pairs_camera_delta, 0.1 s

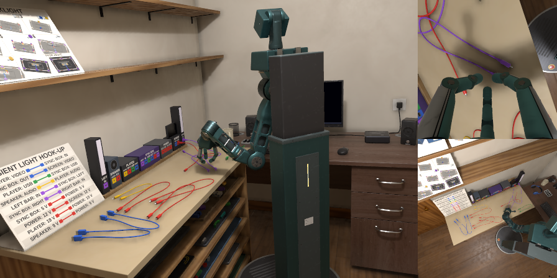R -11 104 1789, -1 82 57, 22 56 -80, 22, tips 0 -19 152, 16 9 153, -17 10 152. Base. Camera 1426, -9 -96 -25

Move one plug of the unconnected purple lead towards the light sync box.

position x=+0 y=+3 z=+1 rotation rx=-0.2 ry=+0.4 rz=-0.9 grip=+1 thumb thumb_x=+0 thumb_y=+0 thumb_z=+0 index index_x=+0 index_y=+0 index_z=+0 middle middle_x=+1 middle_y=+0 middle_z=+0 | base forward=+0 left=+0 turn_left=+0.0
